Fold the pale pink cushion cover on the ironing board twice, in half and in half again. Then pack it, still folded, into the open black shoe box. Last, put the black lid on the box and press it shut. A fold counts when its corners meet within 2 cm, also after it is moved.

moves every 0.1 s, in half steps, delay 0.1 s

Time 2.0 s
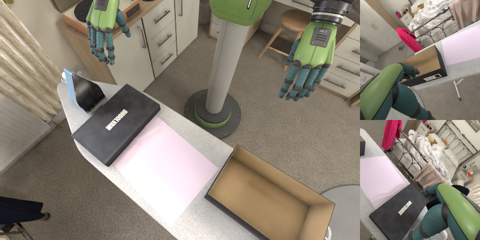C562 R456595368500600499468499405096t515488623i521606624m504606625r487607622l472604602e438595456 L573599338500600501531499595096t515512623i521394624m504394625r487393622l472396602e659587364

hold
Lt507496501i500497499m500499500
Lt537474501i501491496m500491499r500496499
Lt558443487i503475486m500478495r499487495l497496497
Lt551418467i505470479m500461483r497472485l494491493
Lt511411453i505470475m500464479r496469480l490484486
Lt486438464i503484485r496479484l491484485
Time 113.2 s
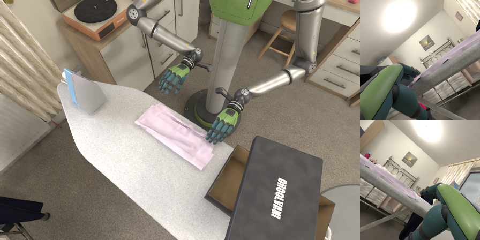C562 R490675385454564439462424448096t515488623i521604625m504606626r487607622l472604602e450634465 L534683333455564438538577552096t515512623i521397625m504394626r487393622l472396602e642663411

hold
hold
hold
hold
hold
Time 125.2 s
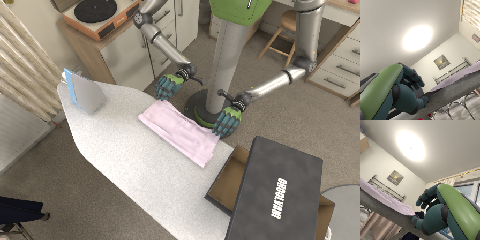C562 R482671372445538426478407469024t515528624i521567625m504567625r488564622l473566609e455642468 L536673333445538425522593531021t515471624i521435625m504434625r487436622l473431609e643663413

R504506503i500496500m500495500r500495500l500495500 L501506502t500497500i500504500m500505500r500506500l500505500
R502506504t500503500i500496500m500495500r500495500l500495500 L501508502t499497500i500504500m500505500r500506500l500505500
R501506502t500503500i500496500m500495500r500495500l500495500 Lt499497500i500504500m500505500r500506500l500505500
Rt500504500i500496500m500495500r500495500l500494500 L500504500t500497500i500505500m500505500r500506500l500505500
R501502502i500496500m500495500r500494500l500494500 L501504502t500496500i500505500m500505500l500505500
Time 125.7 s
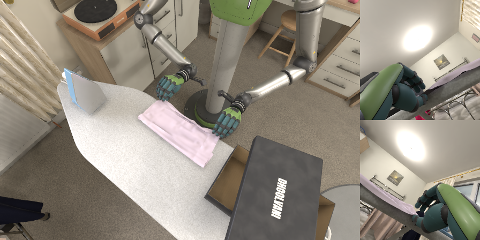C562 R482672373445538426478407469013t515532624i521561625m504560625r488556622l472558609e456643468 L536675333445538425522593531009t515466624i521442625m504442625r487445622l473439609e643663413

R501502502t500504500i500496500m500495500l500496500 Lt500496500i500505500m500505500l500505500
Rt499504500i500496500m500495500r500494500l500495500 Lt500496500i500505500m500504500l500505500
Rt499504500i500496500m500495500 Lt500496500i500505500m500505500r500503500l500505500
Rt500504500i500496500m500495500 Lt500496500i500505499m500505500r500504500l500506500
Rt500504500i500495500m500495500 Lt500495500i500505499
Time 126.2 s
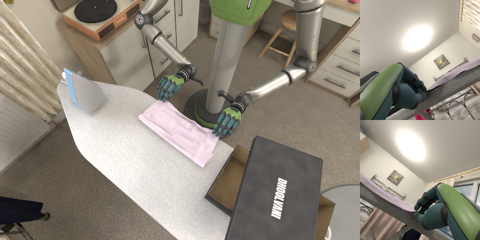C562 R482673373445538426478407469002t515537624i521556625m504553625r487549622l472551610e456643468 L536675333445538425522593531000t515461624i521448626m504449625r487449622l473446610e643663413

Rt500505500i500495500m500496500 Lt500494500
Rt500506500i500494499 Li500503499
Rt500507499i500494498 Lt501491497i499505498m500504498
Rt500505498i500496498m500497498 Lt502485494i499509497m501506497
Rt501511496i499493497m501496497 Lt502481493i498511496m501507497
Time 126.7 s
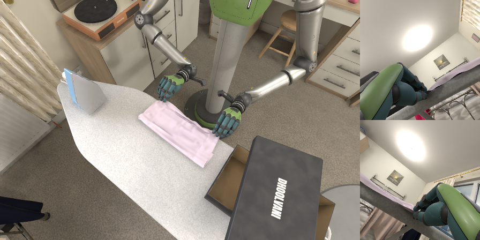C562 R482673373445538426478407469000t515539626i521552626m504549627r488547622l472549610e456643468 L536675333445538425522593531000t515461626i522450626m504451626r487453622l473451610e643663413

Rt502516494i499490496m501494497
Rt502518493i499489496
hold
hold
hold
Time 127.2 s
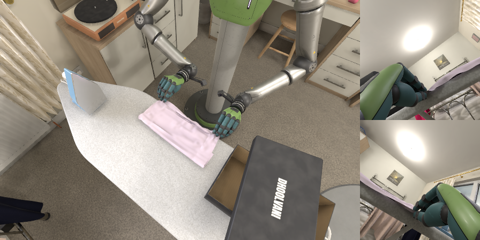C562 R482673373445538426478407469000t515540625i522551626m504547626r488547622l472549610e456643468 L536675333445538425522593531000t514461625i521450625m504452626r487453622l473451610e643663413

hold
hold
hold
hold
hold
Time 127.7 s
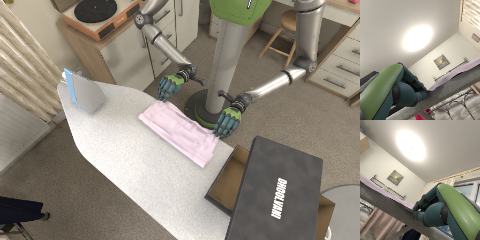C562 R482673373445538426478407469000t515541625i523551626m504547626r488547622l472549610e456643468 L536675333445538425522593531000t514461625i521450625m504452626r487453622l473451610e643663413

hold
hold
hold
hold
hold
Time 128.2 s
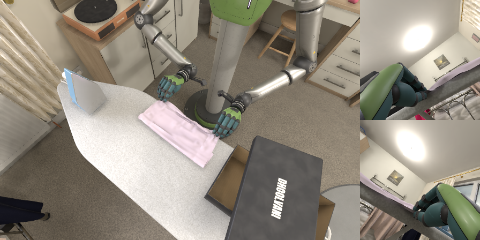C562 R482673373445538426478407469000t515541625i523551626m504547626r488547622l472549610e456643468 L536675333445538425522593531000t514461625i521450625m504452626r487453622l473451610e643663413

hold
hold
hold
hold
hold
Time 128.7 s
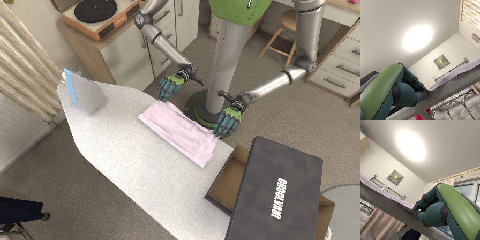C562 R482673373445538426478407469000t515541625i523551626m504547626r488547622l472549610e456643468 L536675333445538425522593531000t514461625i521450625m504452626r487453622l473451610e643663413

hold
hold
hold
hold
hold
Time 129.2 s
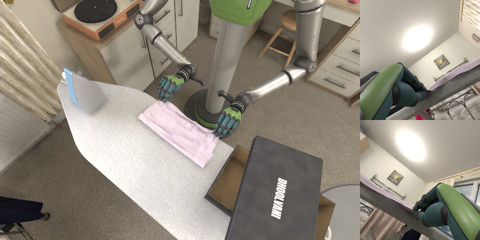C562 R482673373445538426478407469000t515541625i523551626m504547626r488547622l472549610e456643468 L536675333445538425522593531000t514461625i521450625m504452626r487453622l473451610e643663413

hold
hold
hold
hold
hold
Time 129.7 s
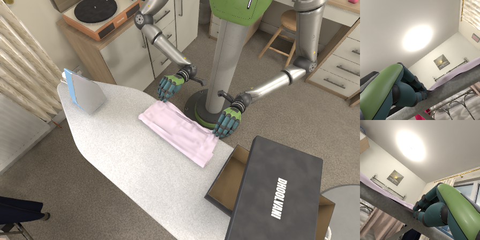C562 R482673373445538426478407469000t515541625i523551626m504547626r488547622l472549610e456643468 L536675333445538425522593531000t514461625i521450625m504452626r487453622l473451610e643663413

hold
hold
hold
hold
hold
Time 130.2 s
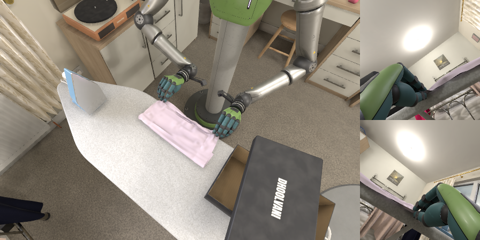C562 R482673373445538426478407469000t515541625i523551626m504547626r488547622l472549610e456643468 L536675333445538425522593531000t514461625i521450625m504452626r487453622l473451610e643663413

hold
hold
hold
hold
hold
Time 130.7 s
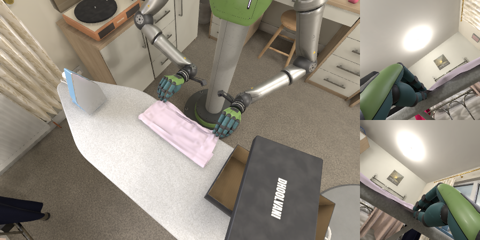C562 R482673373445538426478407469000t515541625i523551626m504547626r488547622l472549610e456643468 L536675333445538425522593531000t514461626i521450625m504452626r487453622l473451610e643663413

hold
hold
R499496498502500499500 L499496498502500499500
R493476492510500493500 L495476491510498493500
R489454488517500486500e472468499 L491456484519498485500
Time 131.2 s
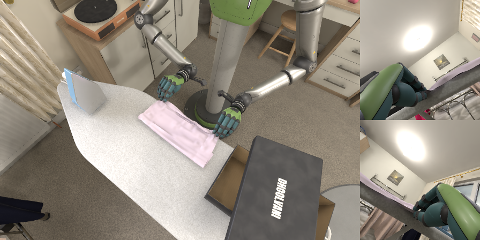C562 R482672373445538426478408469000t515541625i523551626m504547626r488547622l472549610e456643468 L536675333445538426522592531000t514461626i521450625m504452626r487453622l473451610e643663413

R487448484519500485500e469464496 L490446481519500485500
R489456483518500488500e478468496 L486454483517502489500e491498482
R489462483517500489500e480472497 L485458485517502489500
R487458480519500485500e480470493 L483458482521502484500
R481452474525500482500e478462489 L480456476526500481500
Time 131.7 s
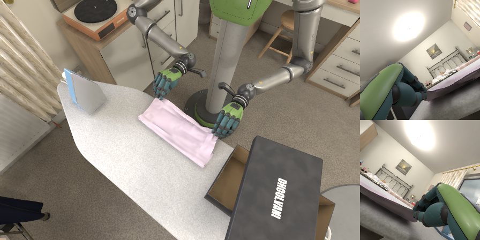C562 R479661369451556434467417455000t515541625i523551626m504547626r488547622l472549610e449635468 L533664329451555433532583545000t514462626i521451625m504452626r487453622l473451610e641664411

R478450468528500480500e480458484 L479454473529500478500
R477450465528500480500e481456478 L477454469529502478500
R475454461527500479500e484454475 L474458464530502479500
R473458458529500478500 L472462461532502478500
R469466455530500479500 L468466458530502479500
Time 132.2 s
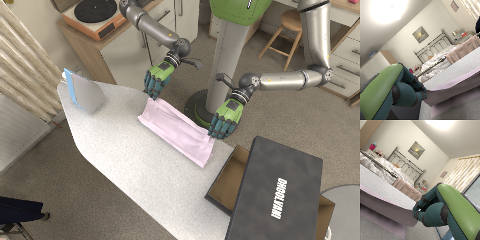C562 R475650362461576448455435439000t515541625i523551626m504547626r488547622l472549610e444624463 L529653322462576447545565561000t515461626i521451625m504452626r487453622l473451610e639647382

R470470453528500480500 L468470454530502479500
R467474447527500479500 L464474449530500479500
R461478439527500479500e508456455 L459478440528500480500
R456488435528500480500 L454486436526500481500
R454494432526500481500 L451494431526500481500
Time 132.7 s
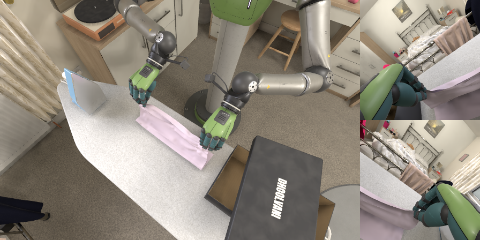C562 R465642348480594473444466424000t515541624i523551626m504547626r488547622l472549610e444613453 L520645308480594473555534576000t514461626i521451625m504452627r487453622l473451610e621632365

R457504432519500485500 L452504433521502484500
R457514437510500490500 L456512435511500492500
R463520445504500495500 L462518443505500497500
R468520454502500499500 L467520452502500499500
R479514470e515492478 L478514468
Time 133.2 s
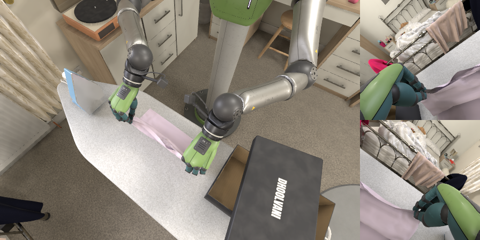C562 R455643333491599488441485420000t515542624i523551626m504548626r488547622l472549610e452608440 L509646293491599488558514580000t514461626i521451625m504452627r487453622l473451610e598620360

R492506489500500500500 L491508487
hold
R500502500
hold
hold
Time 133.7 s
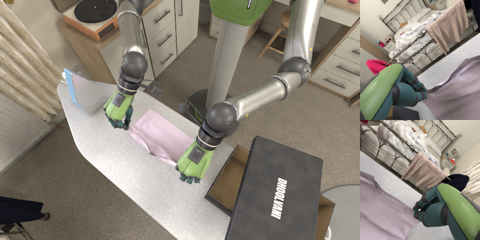C562 R452645328492599489441486420000t515542624i523551626m504548626r488547622l472549610e454606437 L505648287492599489559514580000t514461626i521451625m504452627r487453622l473451610e593618360

hold
hold
hold
hold
hold
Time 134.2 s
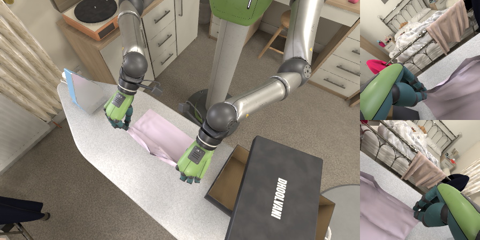C562 R452646328492599489441486420000t515542624i523551626m504548626r488547622l472549610e454606437 L505648287492599489558514580000t514461626i521451625m504452627r487453622l473451610e593618360

hold
hold
L500500500502500499500
hold
hold
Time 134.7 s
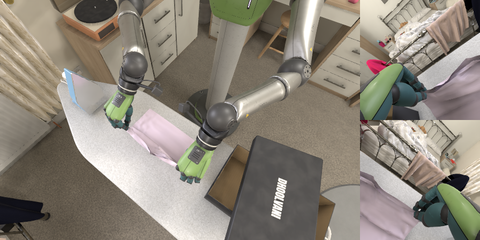C562 R452646328492599489441486420000t515542624i523551626m504548626r488547622l472549610e454606437 L506648287492599489558514580000t515461626i521451625m504452627r487453622l473451610e593618360

hold
hold
hold
hold
hold
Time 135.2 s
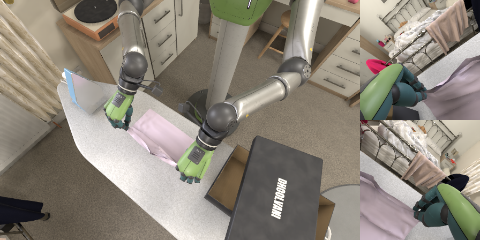C562 R452646328492599489441486420000t515542624i523551626m504548626r488547622l472549610e454606437 L505648287492599489558513580000t515461626i521451625m504452627r487453622l473451610e593618360

hold
hold
hold
hold
hold
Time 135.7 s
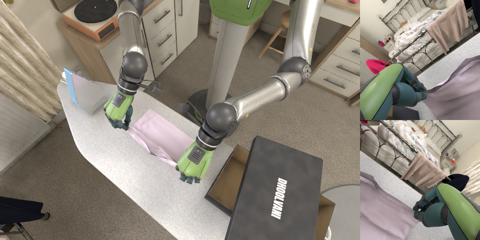C562 R452646328492599489441486420000t515542624i523551626m504548626r488547622l472549610e454606437 L505648287492599489558513580000t515461626i521451625m504452627r487453622l473451610e593618360

hold
hold
hold
hold
hold
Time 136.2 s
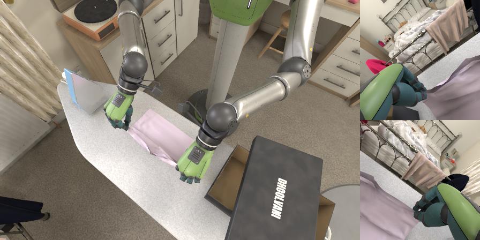C562 R452646328492599489441486420000t515542624i523551626m504548626r488547622l472549610e454606437 L505648287492599489558513580000t515461626i521451625m504452627r487453622l473451610e593618360

hold
hold
hold
hold
hold
